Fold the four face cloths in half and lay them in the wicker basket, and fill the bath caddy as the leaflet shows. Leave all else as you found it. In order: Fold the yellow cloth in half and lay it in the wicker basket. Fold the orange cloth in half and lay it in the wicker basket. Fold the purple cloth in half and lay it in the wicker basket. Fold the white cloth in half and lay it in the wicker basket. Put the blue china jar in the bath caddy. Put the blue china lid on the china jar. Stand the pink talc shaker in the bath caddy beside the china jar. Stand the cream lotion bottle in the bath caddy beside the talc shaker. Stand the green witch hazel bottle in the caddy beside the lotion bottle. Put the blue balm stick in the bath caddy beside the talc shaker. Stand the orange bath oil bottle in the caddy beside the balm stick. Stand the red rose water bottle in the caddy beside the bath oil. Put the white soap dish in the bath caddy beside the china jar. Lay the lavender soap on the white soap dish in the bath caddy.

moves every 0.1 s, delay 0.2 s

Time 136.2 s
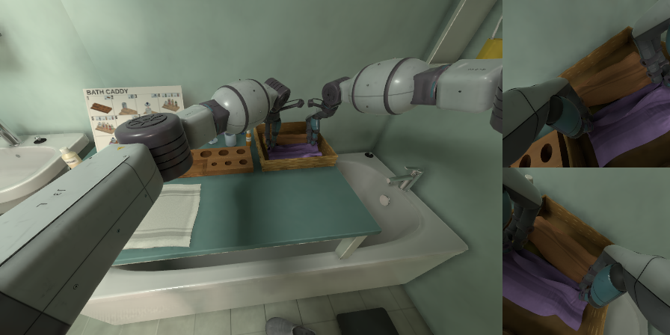C541 R574620432504597475488525596000t522543654i530563655m505563654e617526319 L527621426503597474512474404000t523454654i532437655m506439654e456556324 E494541

Rt500474500i500527499m500523500 L499498501t499530500i497475499m500477500
R499499502499501501500t500486500m500513500 L498499501t500516499i499484498m500488499
R499499503i500506499m500505500 L499498501t500504499i499495499m500496499
R500499503500500500500t500501500 L500498502i500499500m500499500
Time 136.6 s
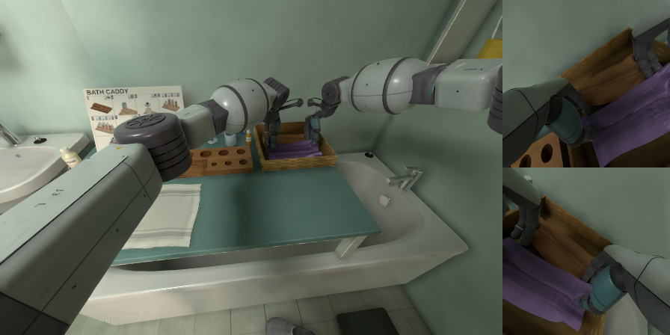C541 R574620432504597475488526596044t521525654i530588655m506590654e617526319 L526620426504597474512474404044t521475654i530411655m506410655e455556324 E494541

R500499503 L500498502
R500499504 L499498502
R499499505 L499498503501501500500
R498499506501500500500 L499498504
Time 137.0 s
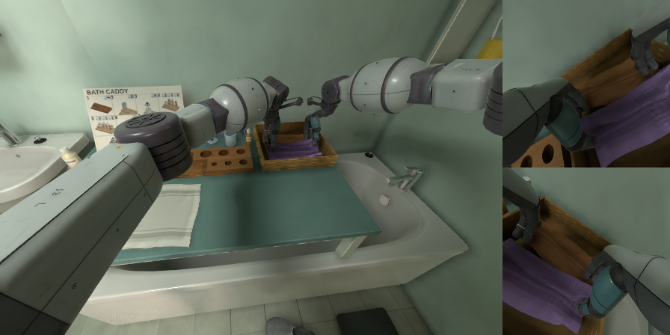C541 R574620433503597474489526596053t521521653i530594654m506594654e615527320 L526619427504597474512474404053t521479653i529406654m506406654e456555324 E494541

R499498507 L499498506
R500497507 L500497507
R499497507 L500497507
R499496506501500500500 L499496508501500500500
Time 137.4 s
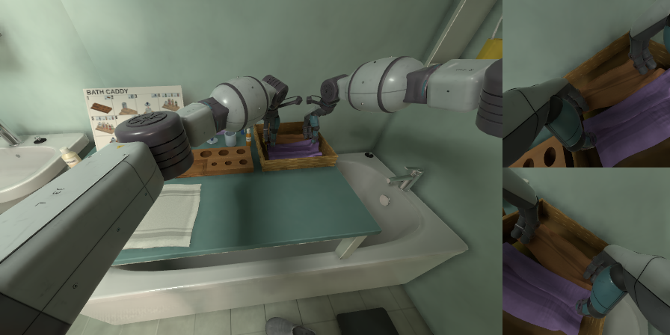C541 R573619436503597475489525596052t521522653i530594654m506594654e614528321 L525618429503597475511475404053t521479653i529406655m506406654e457555324 E494541

R499494507502500500500 L499495508502499501500
R499492507503500500500 L500493507503500501500
R499489507503500500500 L500489507504500500500
R499486506504500501500 L498486507504500500500
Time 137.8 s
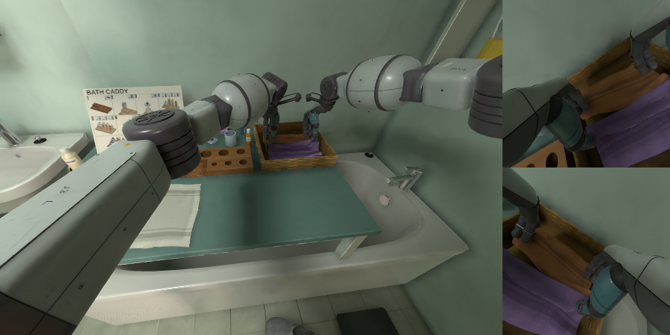C541 R573617439503597476489524596052t521522653i530594654m506594654e612528322 L525617432503597476511476404053t521479653i529406655m506406654e461554324 E494541

R499483504504500501500 L499482505504500501500
R500480500505500500500 L500479502505500501500
R501475495506500500500 L501473495506500500500e476486502
R502471488507500501500 L500469487507500500500e468484503
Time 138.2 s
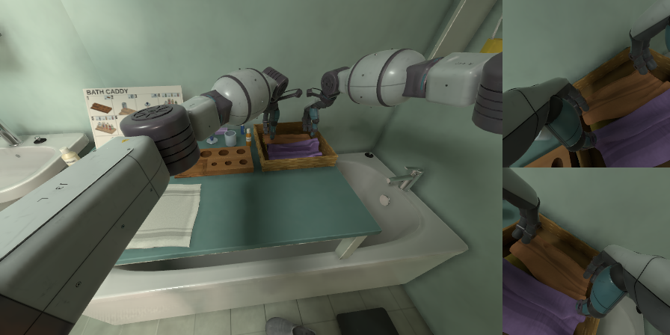C541 R572612441502598481488519598052t521522653i530594654m506594654e612526322 L525611435502598481511481402053t521479653i529406655m506406654e460551324 E494541

R503468481507500501500 L500467480507500501500e466484501
R503468476507500501500e531480474 L502471475506500501500e468486499
R503475474506500501500 L502477473506500501500e469489498
R501482472505500501500 L500484471505500500500e470492498
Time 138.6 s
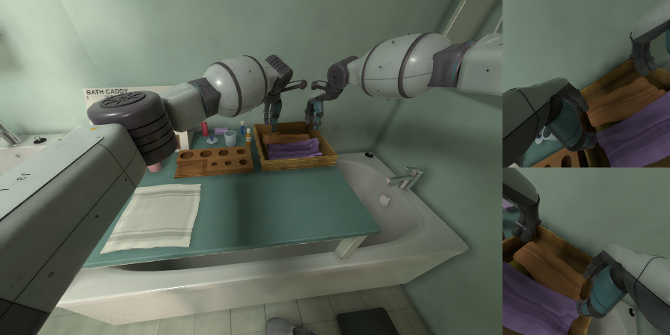C541 R573600438501600491488509599052t521522653i530594654m506594654e621517314 L525599431501600491512491401053t521479653i529406655m506406654e448545325 E494541

R497487466504500501500 L496488466504500500500e467493496
R492490459504500501500 L490489461503500501500e464494494
R488491453504500501500 L486490454503500501500e460495492
R487493453503500501500 L485493453503500500500e461496491
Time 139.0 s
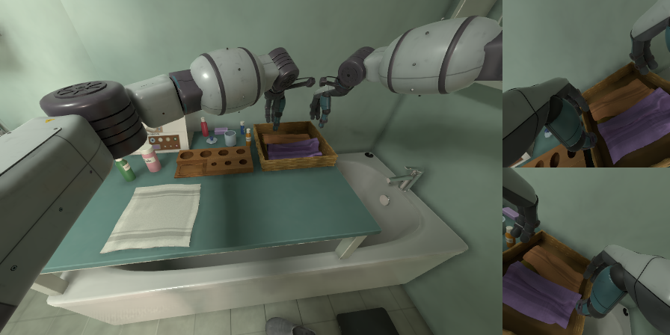C541 R573591425500600500489500599052t521522653i530594654m506594654e634510303 L525591419500600501512500401053t521479653i529406655m506406654e433541323 E494541

R491496470 L490497469
hold
L500504501498500501500
R501503503499500500500
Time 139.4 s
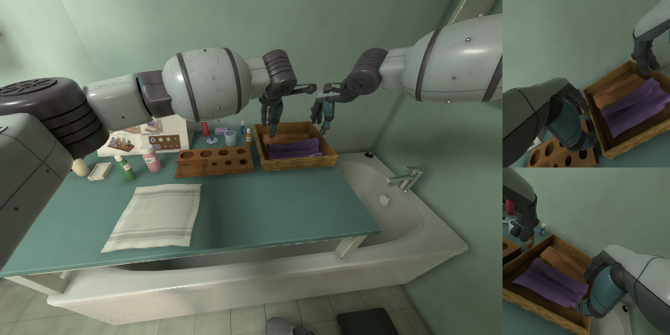C541 R569588409499600506489494599052t521522653i530594654m506594654e644508293 L520587402500600507512507401053t521479653i529406655m506406654e419539321 E494541

hold
hold
hold
hold
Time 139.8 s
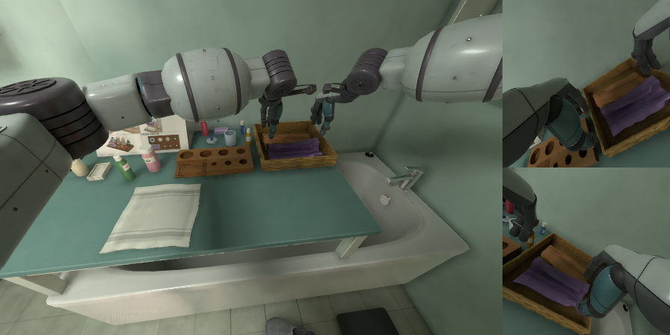C541 R569588408499600505489495599052t521522653i530594654m506594654e643507292 L520588401500600505512505401053t521479653i529406655m506406654e419539320 E494541

R502503504t500504500i500497500m500497500 L503502503t500496500i500503500m500503500
R504504506t500505500i500496500m500495500 L505504504t500495500i500505500m500505500
R506507507t500505500i500496500 L506507505499500500500t500495500
R507509508499500500500t500504500i500496500m500495500 L506509507t500496500i500505500m500505500
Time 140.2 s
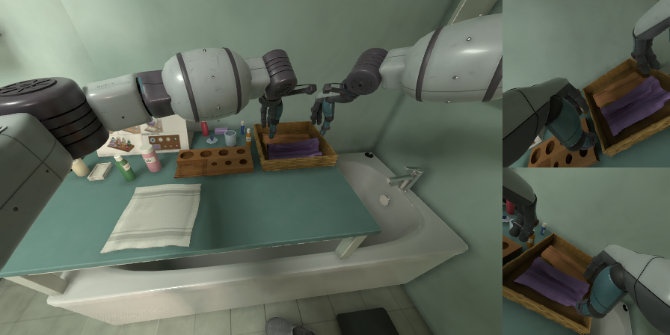C541 R569588409499600505489495599051t521522653i530594654m506594654e643507293 L520588402500600505512505401052t521478653i529406655m506406654e419539320 E494541

R506510509t500504500i500496500m500495500 L506510508499500500500t500496500i500505500m500504500
R505509509499499500500t500504500i500496500m500495500 L506510508i500505500m500504500
R505509508t500504500i500496500m500495500 L506511508499500500500t500497500i501505500m500504500
R505510507499500500500t500504500i500496500m500495500 L506510507t500496500i501505500m500504500
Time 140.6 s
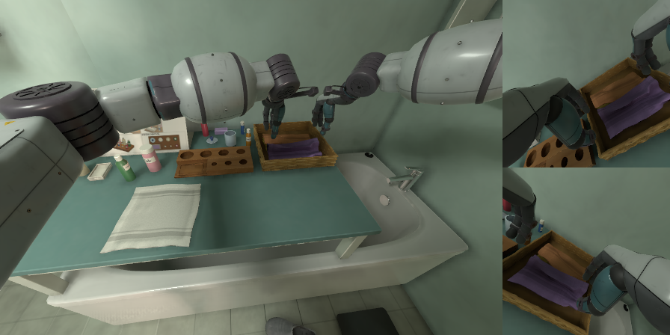C541 R571592412499600504489496599040t522528653i530588654m506588654e642509294 L523591405500600504512504401040t521473653i529413655m506413654e423541321 E494541

R505511507t500504500i500496500m500495500 L506510506i500505500m500504500
R504511507t500504500i500496500m500495500 L504510506499500500500t500496500i500505500m500504500
R504511508499500500500t500505500i500496500m500495500 L503512507t500496500i500505500m500504500e507503501
R504511508t499505500i500496500m500495500 L503511507t500496500i500505500m500504500
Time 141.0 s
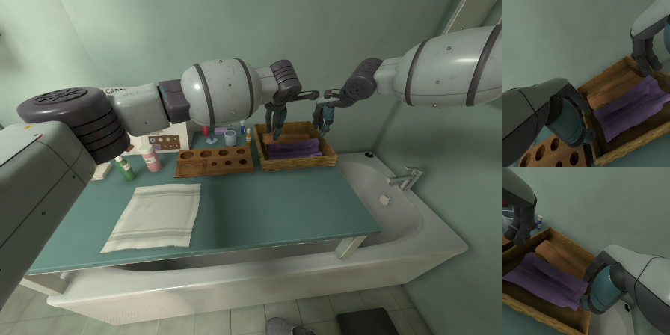C541 R573596415499600502488498599030t522532653i530583654m506581654e641510297 L525596407500600503512503401030t522469653i530419655m506417654e427544322 E494541

R503511508t499505500i500496500m500495500 L504511507500500499500t500496500i500505500m500504500
R503511507500499499500t500505500i500496500m500495500 L504512507499500499500t500496500i500505500m500504500
R502511506t500505500i500496500m500495500 L502511507499500500500t500496500i500505500m500505500
R502512506499500500500t500505500i500496500 L501510507t500496500m500505500
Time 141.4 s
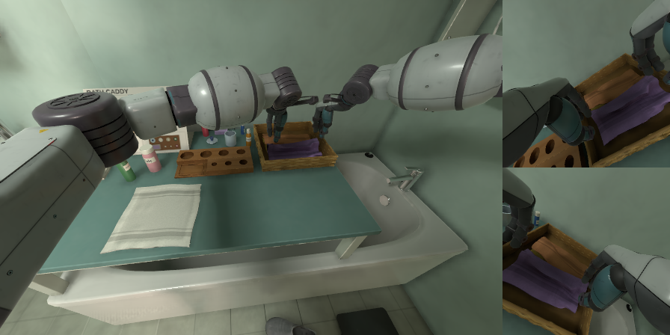C541 R575601418499600501488499599019t521538653i530579654m506575654e639512299 L527601410500600501512501401021t522465653i530425655m506422654e430546323 E494541

R502512506t500505500i500496500 L501511507t500496500m500505500
R502511506i500496500 L501513506t499496500
R502512505t500503499i500499500m500499500e499508503 L501514505t499495500
R501512505t501508498i500495499m500497499 L501514505t500498500m500499500
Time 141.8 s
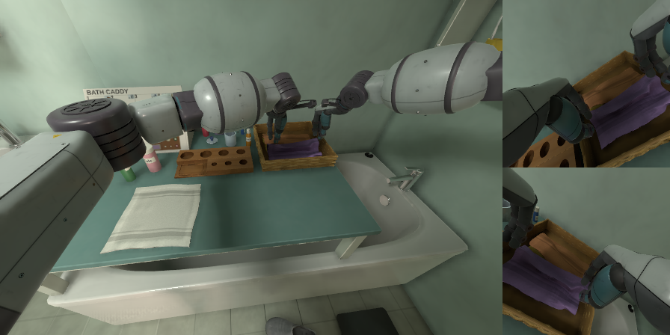C541 R576606421500600500487500599008t521543653i530574654m506571654e637514302 L527605413500600500512500401011t522460653i530430655m506428654e433549323 E494541

R500511506t499500500i500498500m499500500 L501513506t501495499i500503499m500502500e504505500
R499511507t500499500m500501500 L501513506t500499500i499500500m500501500e504503500
R499511506t499496501 L501512505t500497499i500502499
R500510505 L501511505t500500501i500498500m500499500
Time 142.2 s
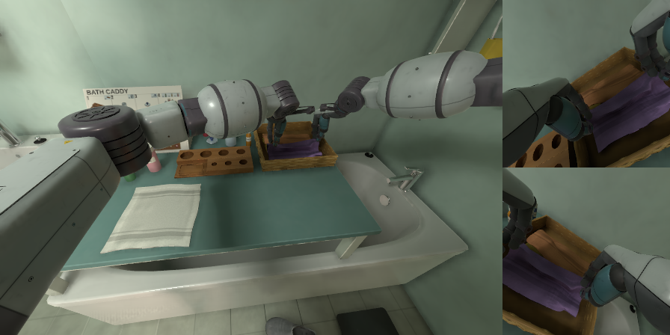C541 R576611423500600500488500599000t522549652i530570654m506569654e635517304 L528611416500600500512500401005t522456653i530430655m506429654e435552323 E494541

R501508506 L500509506
R500508506 L500509506i500498501
R499507507 L499509507
R499507508 L499508507
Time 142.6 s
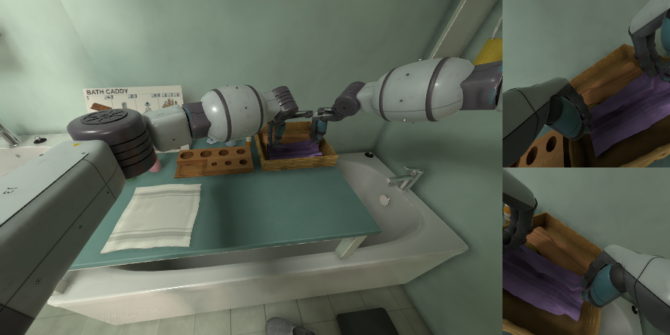C541 R576615426500600500488500599004t521546653i530570654m506570654e633519306 L528616418500600500512500401004t522454653i530430654m506430654e437554323 E494541

R499507508 L500507507
R499508508 L500507507
R499506509 L500506508
R498505509 L499505508
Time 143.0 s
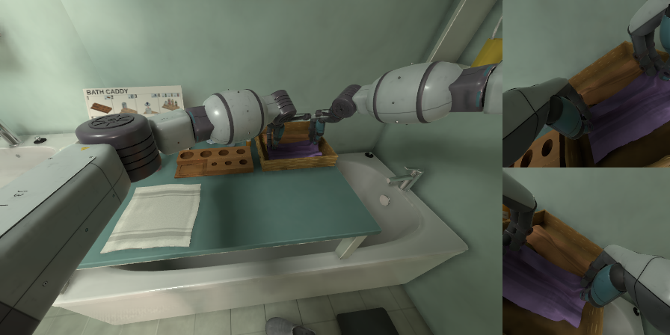C541 R576618429500600500487500599004t521545653i530570654m506570654e631521309 L528619421500600500512500401004t522454654i530429655m506430654e439556323 E494541

R498503509 L499504508
R499502508 L498503508
R500502509 L498502508
R500503508 L498502507
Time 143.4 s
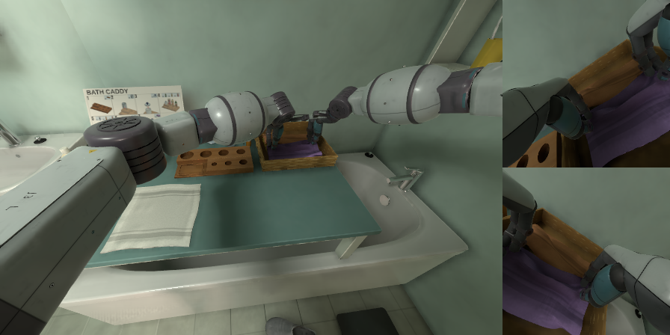C541 R575620433500600500487500599004t521545653i530570654m506570654e627523312 L528622424500600500512500401004t522454654i530430655m506430654e442557324 E494541

R499503509 L499502508
R499503509 L499502508e506497501
R499502508 L499501507
R499501505 L499500505
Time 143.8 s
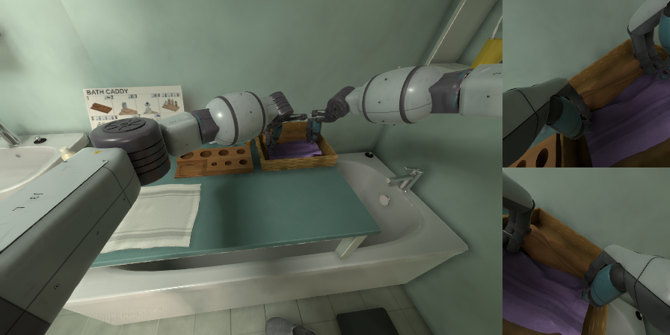C541 R575621436500600500487500599004t521545653i530570654m506570654e625525314 L527623428500600500512500401004t522454654i530430655m506430654e444558324 E494541

L500500503
R500500501
hold
Ri500501500
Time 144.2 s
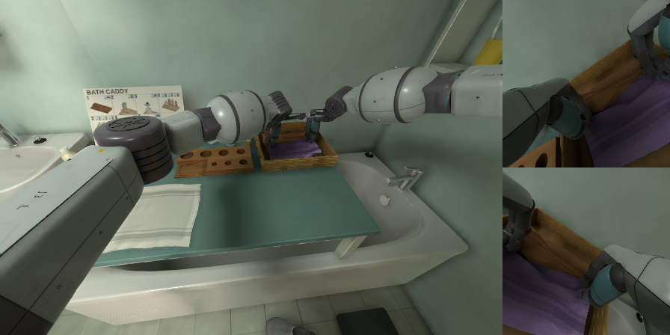C541 R575622439500600500488500599004t521545653i530570654m506570654e623526315 L526623430500600500512500401004t522454654i530430655m506430654e445557324 E494541

Rt500498500i500503500m500502500 Lt500501500i500499500m500499500
R499498500t500495500i500508500m500505500 L500498500t500505500i500496500m500496500
R499496500t500492500i500512500m500509500 L500495500t500508500i500492500m500492500
R500492499t500490500i500516500m500511500 L499490499t500510500i500490500m500490500
R500488498t500489500m500512500 L498486498t500511500i500489500m500489500
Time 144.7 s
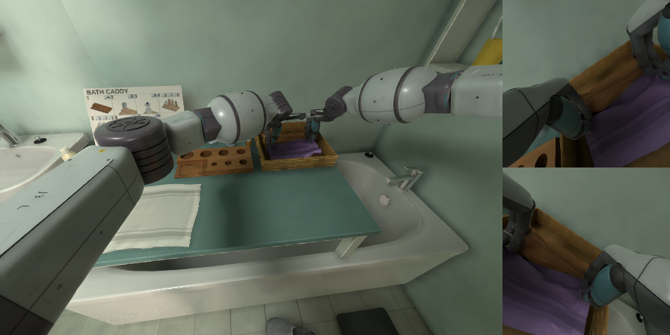C541 R575622439500600500488500599006t521545653i530571654m506571654e623526315 L527623430500600500512500401005t522455654i530429655m506429654e445557324 E494541

R500484498t500488500i500509500m500511500 L498483498t500512499i500489500m500489500
R500482498t500488500i500508500m500511500 L499482499t500512499i500488500m500488500
R500480496t500490500m500509500 L499479499t500510500i500490500m500490500
R500476493501501500500 L499475497e494486500
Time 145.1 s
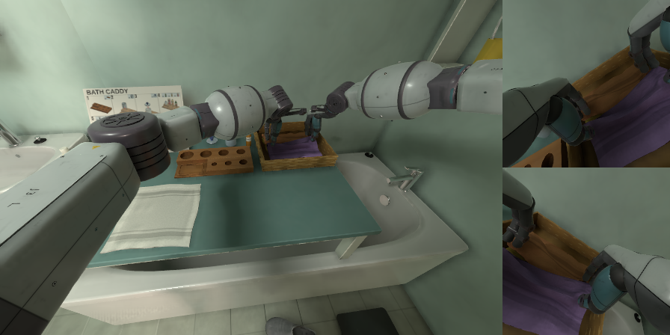C541 R574618438500600500488500599032t521533653i530587654m506584654e624523314 L526618429500600500512500401028t521466654i530418655m506418654e444555324 E494541

R499471486 L498469490501500500500e487481500
R497467478502500500500 L498465483e481480498
R496465472e521482478 L496465476502500500500e478482499
R495468469501500500500e522485476 L494470473e475485497
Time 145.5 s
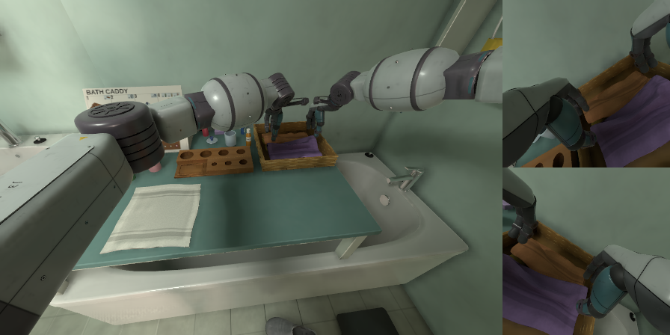C541 R574609436500600501488499599051t521522653i530594654m506594654e627517310 L526609428500600501512501401051t521477653i530406655m506406654e441549324 E494541

R493478468 L493480473501500500500e475490496
R490487468500500500500 L491488473e475493495
R486493468500500500500 L485493471e472495494
R481495467 L479493468e467495492
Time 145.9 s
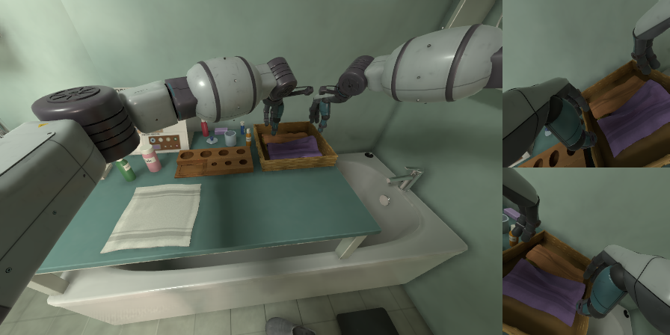C541 R572594423500600504488496599052t521522653i530594654m506595654e636510301 L523594417500600504512504401052t521478654i530406655m506406654e430543323 E494541

R474494464 L473494465e461496489
R468495462 L469495463500500500500e459498487
R464496463500500500500 L465498461e454499483
R462499465 L463500461e455499481
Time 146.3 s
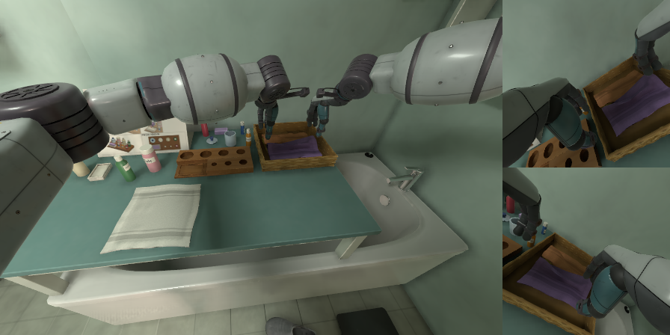C541 R564591408500600505488495599052t521522653i530594654m506595654e641507295 L515591404500600505512505401052t521478654i530406655m506406654e416541319 E494541

R467500470 L466501466
R476500477 L474499474
R488502487 L486500485
L496501495499500501500
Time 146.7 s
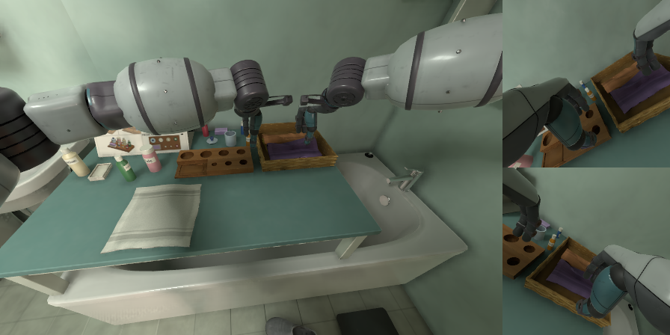C541 R550590394500600506488494599052t521522653i530594654m506595654e640504295 L501590388500600506512506401052t521478654i530406655m506406654e398541312 E494541

hold
hold
L499500501
hold
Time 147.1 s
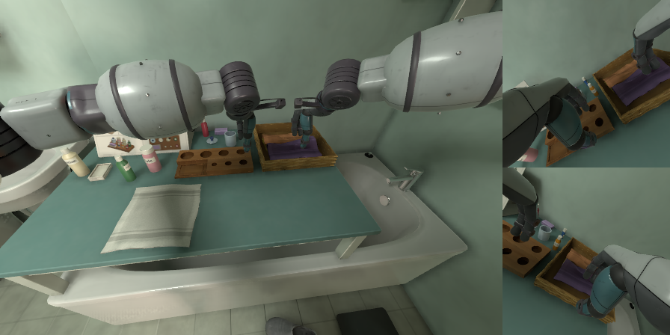C541 R547591390500600505488495599052t521522653i530594654m506595654e639503295 L497590384500600505512505401052t521478654i530406655m506406654e393541309 E494541

R499499499 L499499500
R499499500 L499500500
hold
hold
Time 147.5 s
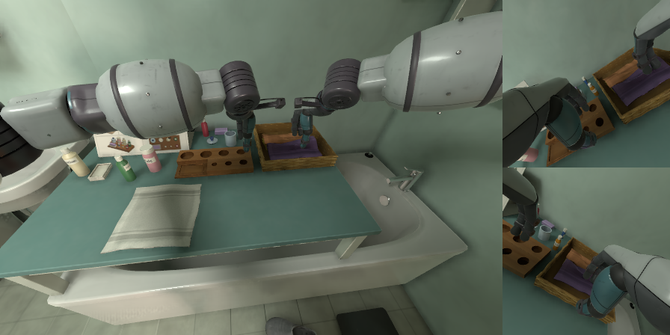C541 R547591390500600505488495599052t521522653i530594654m506595654e639503295 L497590384500600505512505401052t521478654i530406655m506406654e394541310 E494541

hold
hold
B500503500
B499507500
B499512500
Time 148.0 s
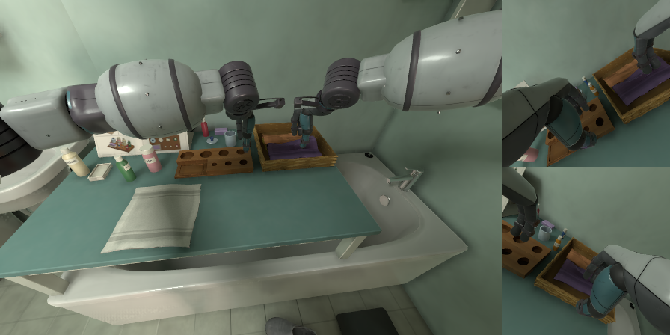C541 R546590390500600505488495599052t521522653i530594654m506595654e639503295 L497590384500600505512505401052t521478654i530406655m506406654e393541309 E494541

B498517501
L498499500 B497522501
B497527501
B497530501
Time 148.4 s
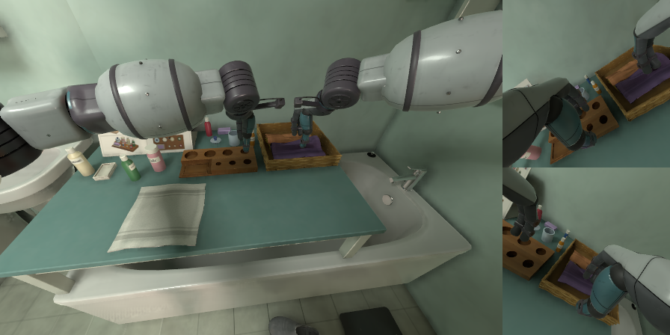C541 R546590390500600505488495599052t521522653i530594654m506595654e640503295 L497590384499600505512505401052t521478654i530406655m506406654e394541310 E494541

B497533501
R499500500 B496535501
B496537501
B496537501
